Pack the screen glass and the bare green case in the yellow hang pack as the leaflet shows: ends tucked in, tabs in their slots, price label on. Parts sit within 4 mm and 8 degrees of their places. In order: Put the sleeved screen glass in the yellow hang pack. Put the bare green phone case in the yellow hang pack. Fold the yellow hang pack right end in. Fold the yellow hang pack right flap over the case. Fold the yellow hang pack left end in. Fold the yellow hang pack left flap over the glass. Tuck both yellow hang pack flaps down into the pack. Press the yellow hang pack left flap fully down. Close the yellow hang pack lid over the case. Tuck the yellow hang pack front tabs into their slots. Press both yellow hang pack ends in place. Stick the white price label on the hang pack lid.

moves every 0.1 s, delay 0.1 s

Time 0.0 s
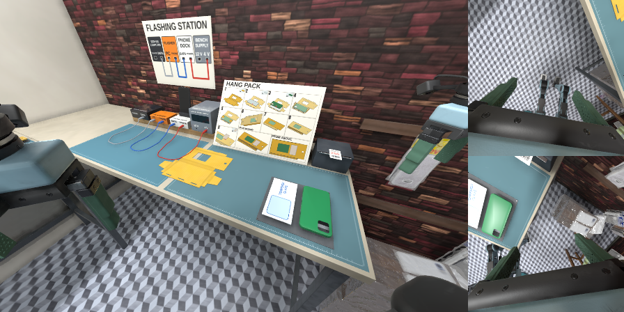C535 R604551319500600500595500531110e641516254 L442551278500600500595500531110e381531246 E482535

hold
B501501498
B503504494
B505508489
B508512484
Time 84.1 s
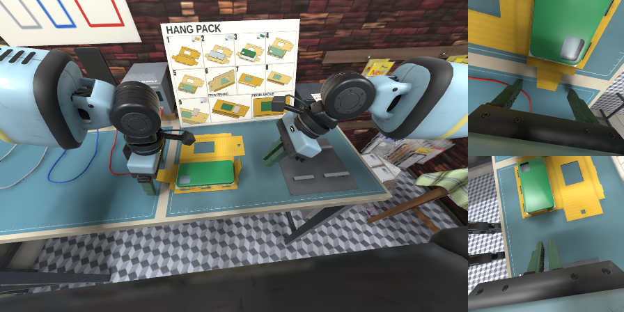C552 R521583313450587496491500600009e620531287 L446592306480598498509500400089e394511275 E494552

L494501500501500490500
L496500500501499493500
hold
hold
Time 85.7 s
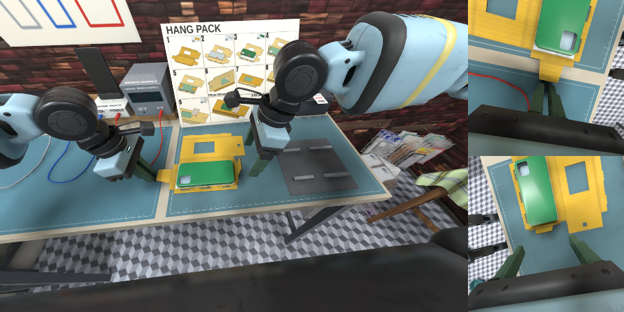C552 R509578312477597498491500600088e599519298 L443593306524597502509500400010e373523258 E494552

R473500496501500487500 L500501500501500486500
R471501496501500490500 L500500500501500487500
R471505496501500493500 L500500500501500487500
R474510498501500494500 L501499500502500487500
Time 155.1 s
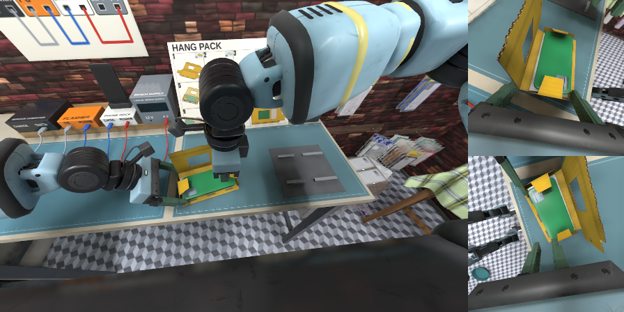C552 R494581304495600503488496599015e571509304 L462604306563574523533501405100e367534255 E494552

R501493513498500497500 L500501500500500500497
R500496506
hold
hold
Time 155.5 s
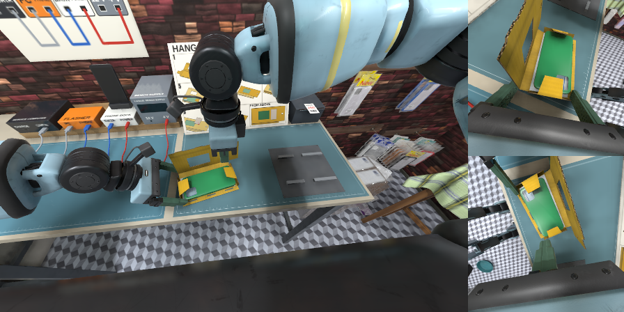C552 R494577310500600499488501599000e570509304 L462604306564574523533501405100e367534255 E494552

hold
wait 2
L500500500502500501490
L500499499504500502490
L500499499504501502490
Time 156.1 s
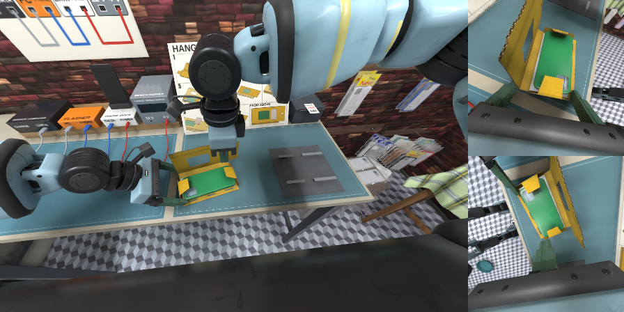C552 R494577310500600500488500599000e570509304 L462604306563574524532503405099e367534255 E494552

L500501500503501501490
R500500501 L500502502503502501490
L500503504502503501490
L500502505500504501490e504495506
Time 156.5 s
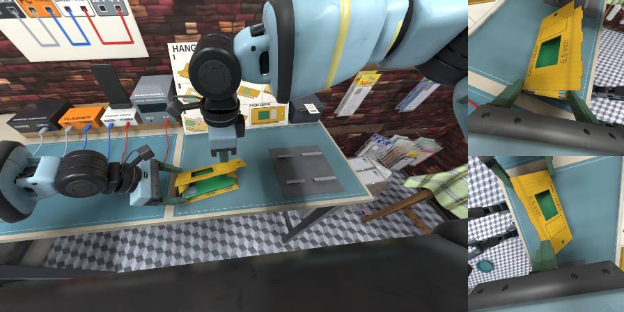C552 R494577310500600500488500599000e570509304 L462603306562573527531509405088e367534254 E494552

L500502507500506501490
L500502509500507501500
L499502510500507500500
L499502511500506500500
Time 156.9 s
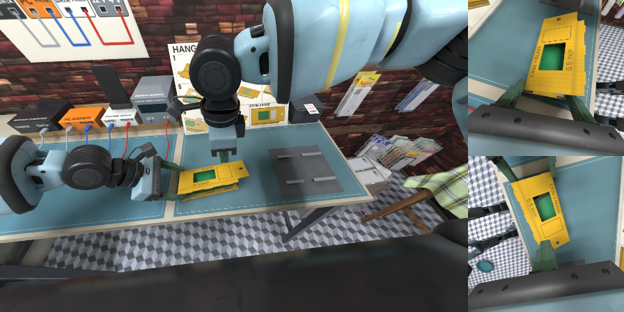C552 R494577310500600500488500599000e569509304 L462604309564574523523510403081e368533257 E494552

L499502510500506500504
L499501509500505500500
L499501507500504500500
L500501505
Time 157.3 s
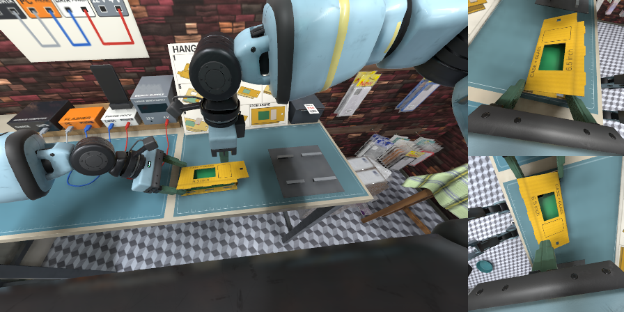C552 R494577310500600500488500599000e569509304 L462604313566573517514510402081e369536258 E494552

L500502503500501501500
hold
hold
R500518501
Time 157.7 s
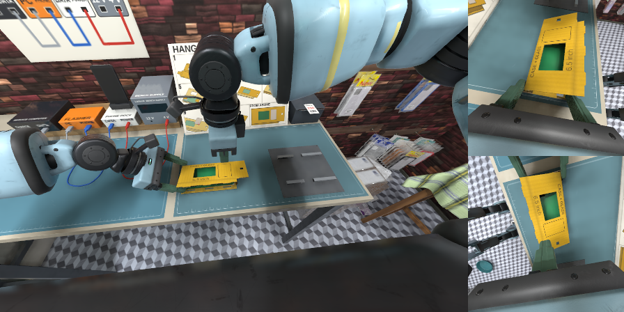C552 R494577310500600500488500599000e569509304 L462604314566574515512510401081e370537259 E494552

R500535501
R501542500e495518506
R500538500 Le501497502
R500527500
